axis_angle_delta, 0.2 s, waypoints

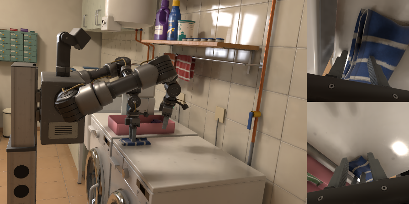R 563 -44 981, 0 24 -97, -50 -84 -21, 40. L 435 97 865, 0 -9 -100, 0 -100 9, 42. Base. Camera -55 -1429 1375, 36 92 -18, 93 -35 8

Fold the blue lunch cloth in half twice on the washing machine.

right position: 0.0 0.0 0.0
left position: 0.1 -0.3 -0.1; rotation: -1.00 -0.04 -0.01 0.7; gripper: 3.9
base: 0.0 0.0 0.0
